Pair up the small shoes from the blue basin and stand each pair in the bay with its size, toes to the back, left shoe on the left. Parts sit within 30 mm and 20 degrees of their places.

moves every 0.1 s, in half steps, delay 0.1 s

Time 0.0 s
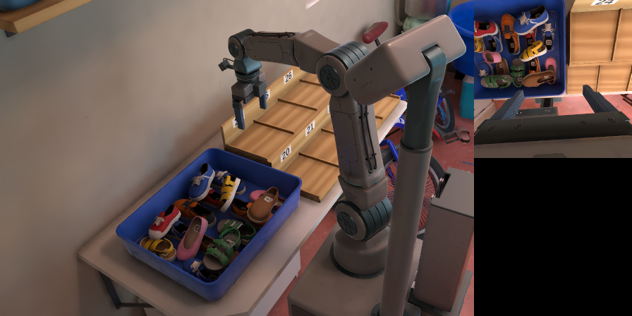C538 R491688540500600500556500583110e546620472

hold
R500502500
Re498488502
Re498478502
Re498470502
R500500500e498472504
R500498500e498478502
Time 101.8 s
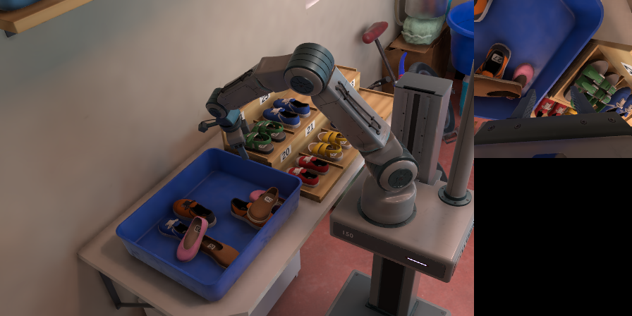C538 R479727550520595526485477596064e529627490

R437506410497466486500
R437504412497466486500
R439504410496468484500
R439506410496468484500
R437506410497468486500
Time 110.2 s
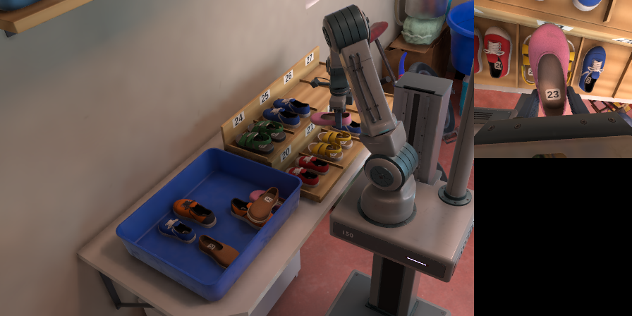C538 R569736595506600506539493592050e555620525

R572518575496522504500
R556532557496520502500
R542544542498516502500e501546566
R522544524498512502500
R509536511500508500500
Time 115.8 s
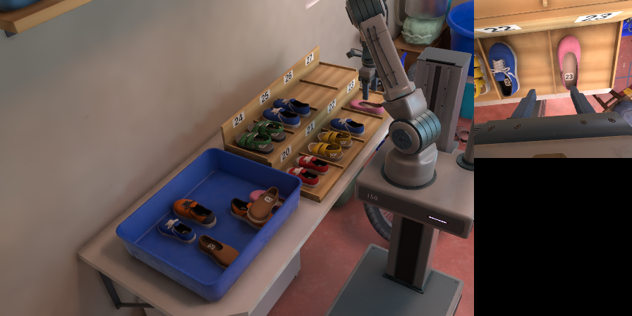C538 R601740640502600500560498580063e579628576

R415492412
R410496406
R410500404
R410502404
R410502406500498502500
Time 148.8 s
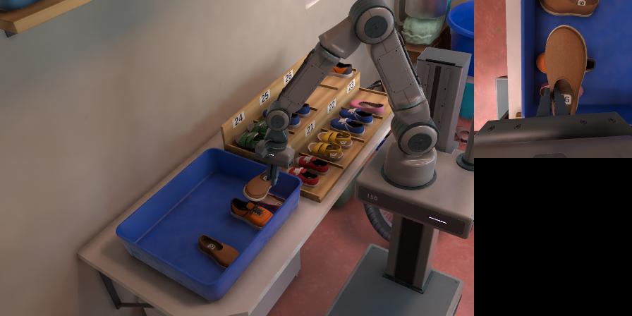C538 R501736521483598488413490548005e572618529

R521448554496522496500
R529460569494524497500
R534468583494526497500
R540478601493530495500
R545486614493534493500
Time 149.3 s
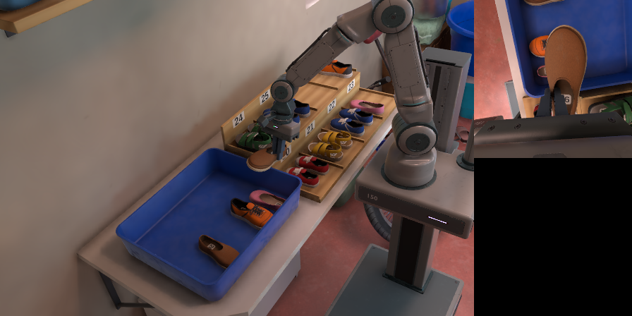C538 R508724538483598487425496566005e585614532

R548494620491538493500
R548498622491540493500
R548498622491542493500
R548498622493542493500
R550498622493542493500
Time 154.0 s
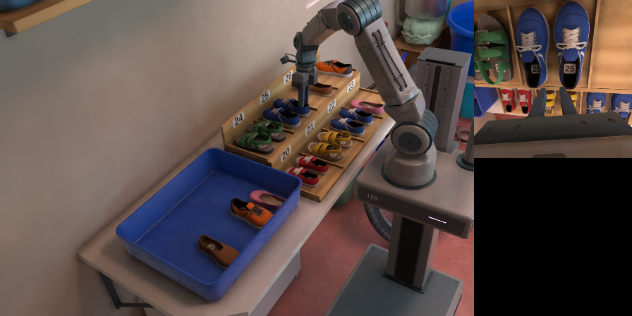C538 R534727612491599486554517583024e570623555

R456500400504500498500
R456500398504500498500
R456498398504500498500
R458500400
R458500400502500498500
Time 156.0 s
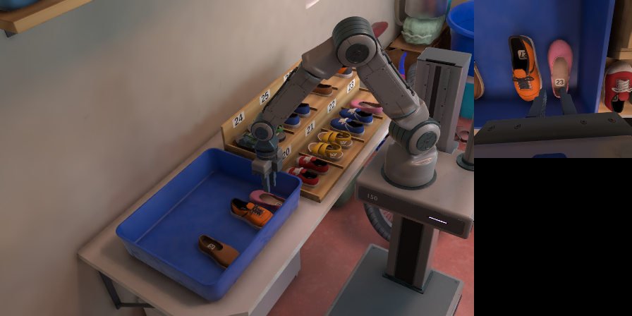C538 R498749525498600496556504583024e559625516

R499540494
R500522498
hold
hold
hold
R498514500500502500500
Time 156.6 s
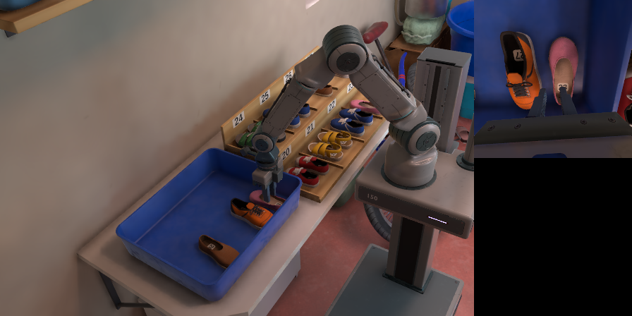C538 R498756524498600497556504583024e553629515

R496530500500506500500
R496540500
R496538500500504500500
R500530500
R500520500
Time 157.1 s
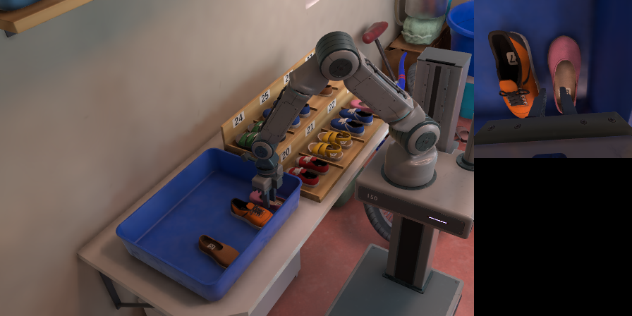C538 R497763525498600497558504581024e548633514

R500512498
R500508498
hold
hold
R500500502500500500475
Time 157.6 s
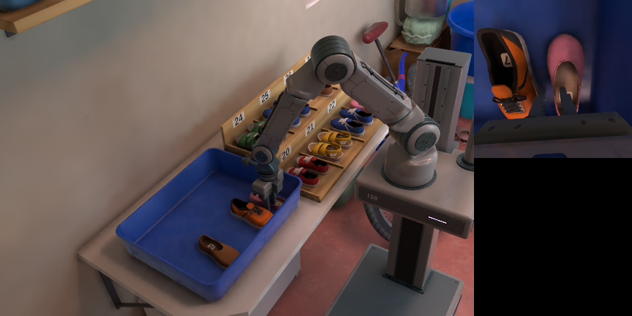C538 R497767524498600497559504581024e546635514

hold
R500500500
hold
R500496500
R500486500
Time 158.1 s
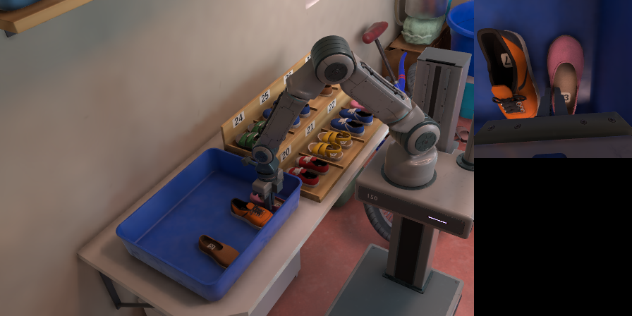C538 R497767524498600497559504581005e546635515

R500470500
R500456500
R502448500
R500450500
R500458500
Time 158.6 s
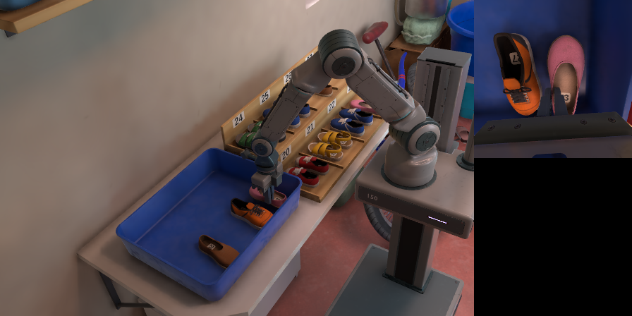C538 R497758524498600497559504581005e551631514

R500476500
hold
hold
hold
R500480502
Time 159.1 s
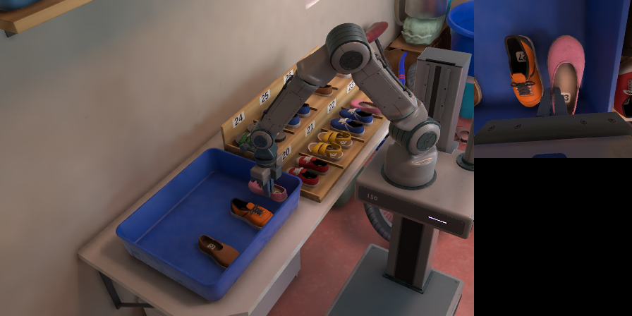C538 R497753524498600497559504581005e555628514

R502460504
R511444511500498500500
R520440518
R529442527
R540450534500498500500
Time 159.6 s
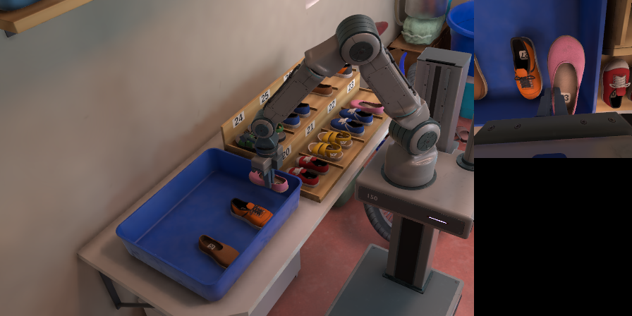C538 R499743526498600497558504581005e563623516

R553462543
R561472552
R570482561500498500500
R577490569
R586500576500498502500
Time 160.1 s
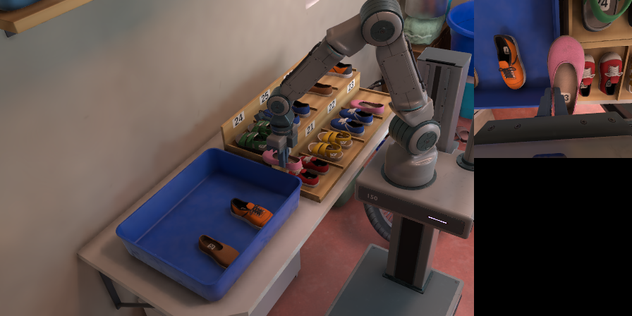C538 R513733539497600496557505582005e578616523

R593508583500498502500
R597512585500496500500
R595514587
R593516589500498500500
R593516589500498500500
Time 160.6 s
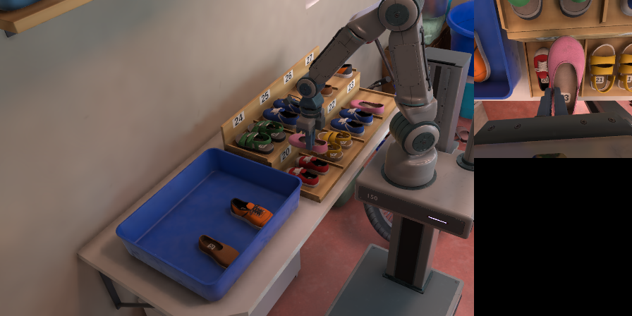C538 R537735560496600496555506584005e591612532

R591514591500496500500
R590514594
R588516596500498500500
R586516600500498500500
R583516602500496500500
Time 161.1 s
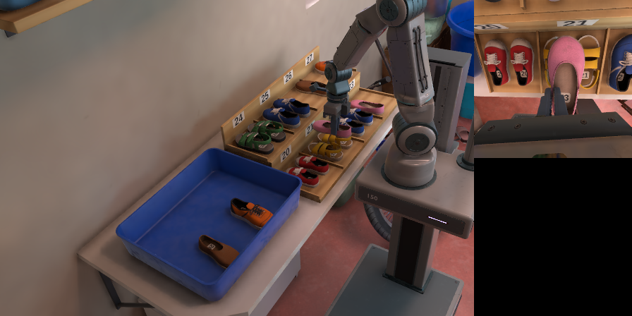C538 R561739584495600494552508585005e591613539

R581516603
R581516605502498500500
R579514607502498500500
R577514607
R575514605500498500500
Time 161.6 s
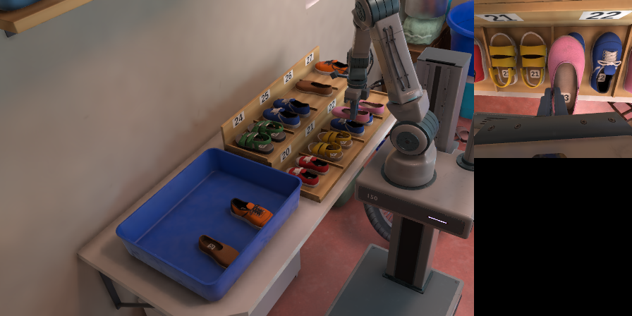C538 R583743611494600494550508586005e581619557

R575514605
R573516607
R573516607
R571514606
R569516604
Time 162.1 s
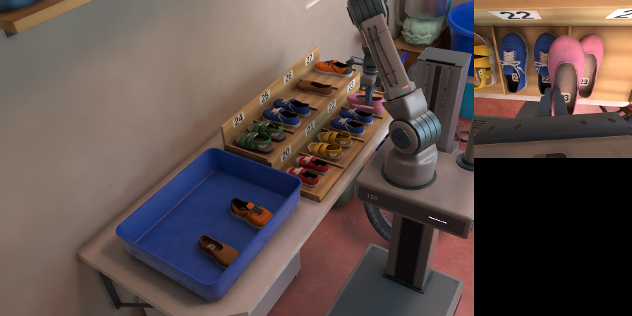C538 R602748639494600493549509587005e581631582

R564520598
R552530581
R538538563
R518546536
R500548518
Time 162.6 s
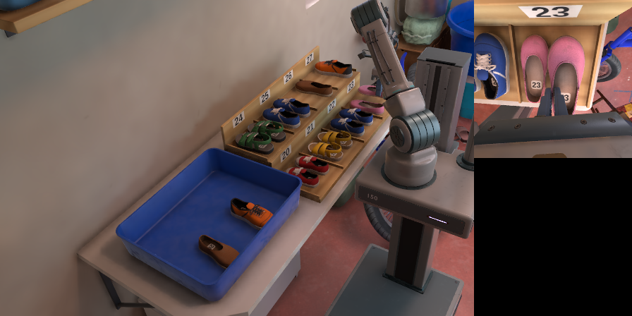C538 R618754662494600493549509587005e589647601

R489538509
R489526507
R494514505
hold
hold
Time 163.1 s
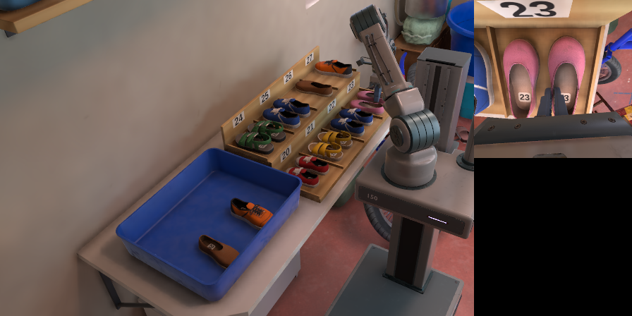C538 R617763665495600494550508587005e589653605

R500502500500500502517
hold
hold
hold
R498496500
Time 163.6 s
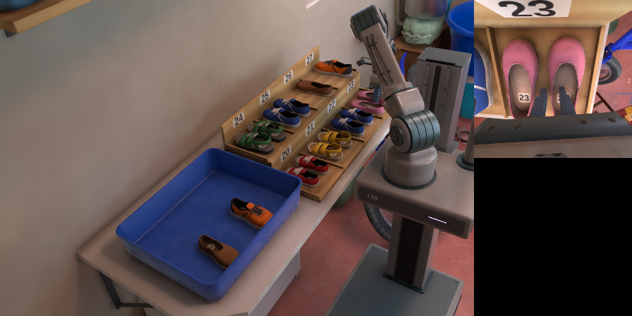C538 R617764665494600494549508587022e589653606

R500480502
R502462502
R500442500500494500500
R498432496502488500500
R488434483502482500500
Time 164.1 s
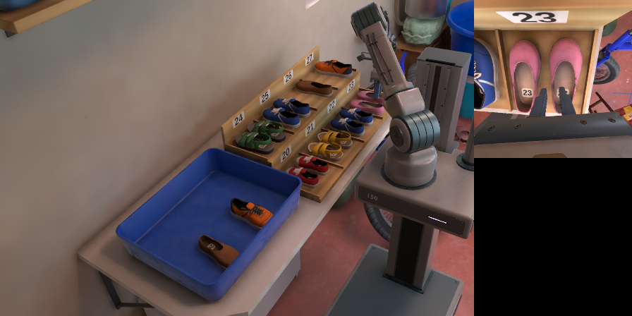C538 R617754665494600494547508588022e589647601

R477444466500480500540
R461456448500478502540
R449466435502474502539
R440478418502468502500
R430488404502464500500
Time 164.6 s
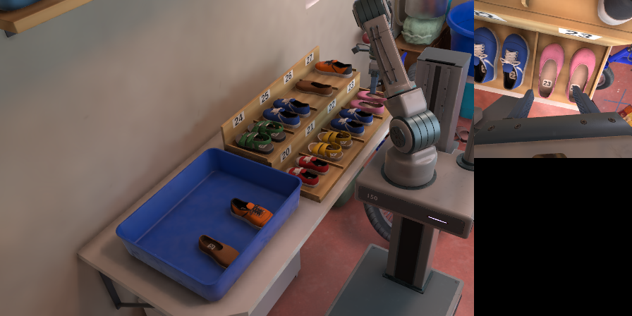C538 R609743655494600495531507595072e587636590

R426496399502462500500
R423498397502460502500
R425500395500460502500
R423502395500458502500
R421502395502458502500
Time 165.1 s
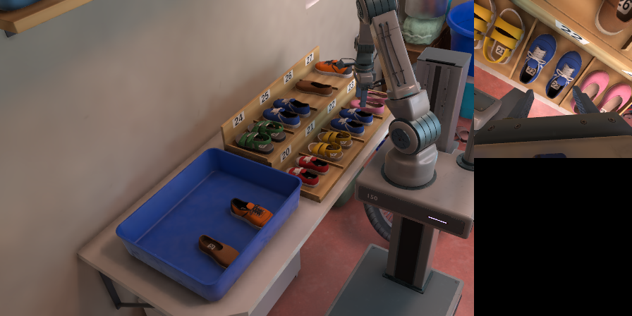C538 R590741629495600495496504600072e586622569

R421500395502456502500
R421498397502456500500
R421500397502456500500
R419500397502456502500
R421500397502454502500
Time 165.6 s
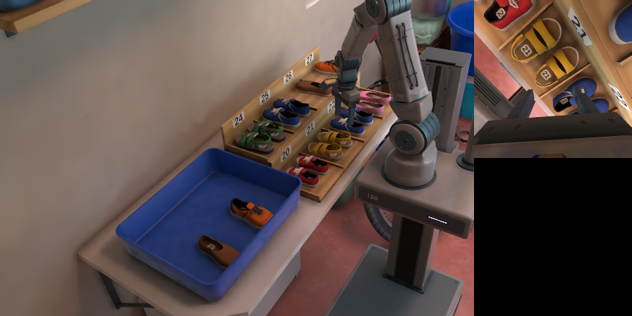C538 R569741601496600496457502590072e588615550

R420500399500454502500
R416500400500454502500
R412498402502454500500
R412498402502454500500
R412500404500454502500
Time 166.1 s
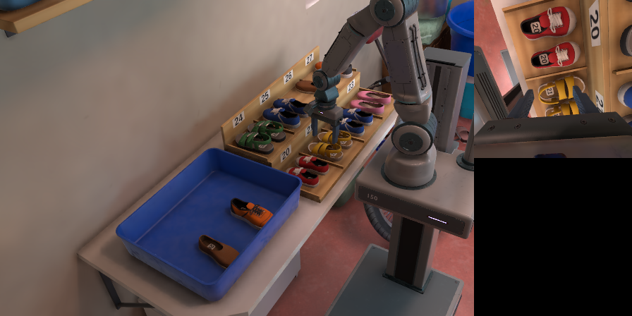C538 R548741575497600497424500565072e589613540

R412502406500454502500
R410502406500454502500
R410502406502454500500
R409500409502456500500
R409500409500456502500
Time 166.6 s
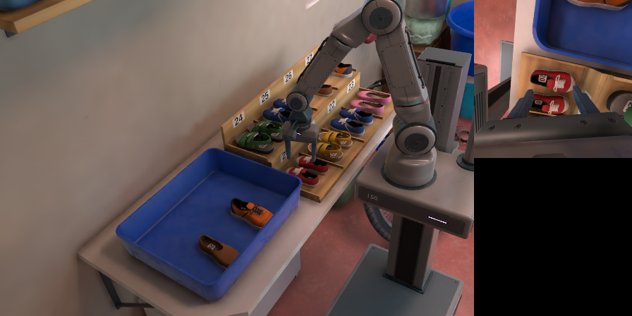C538 R525742550498600498404499528072e579615534

R409500411500454502500
R407500413500456500500
R405500413500456500500
R405500411500456502500
R405500411500456502500
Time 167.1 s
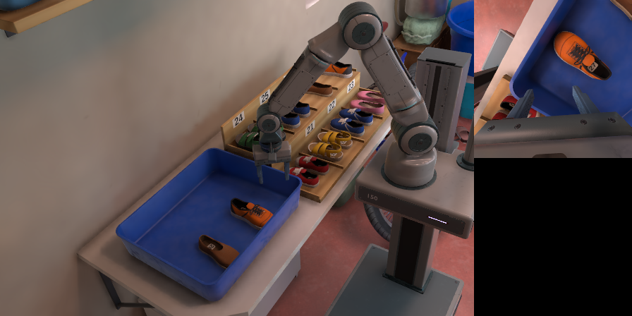C538 R500742527499600498401499487072e563622529

R403500413500458500500
R401500413502460500500
R403502411502460502500
R407504415500462502500
R412508420500464500500
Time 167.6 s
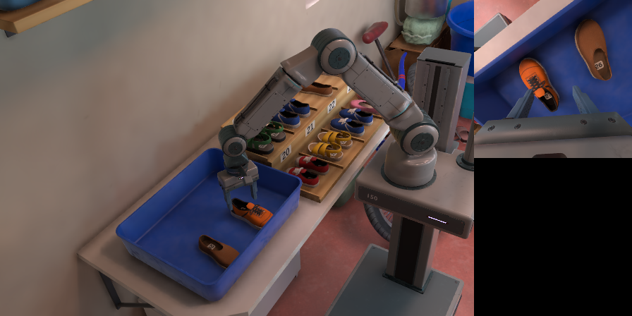C538 R475742503500600500413500451072e546634521

R423518431500470500500
R434528440500474502500
R451540455500478502500
R465548467500480500500
R480548482498484500500
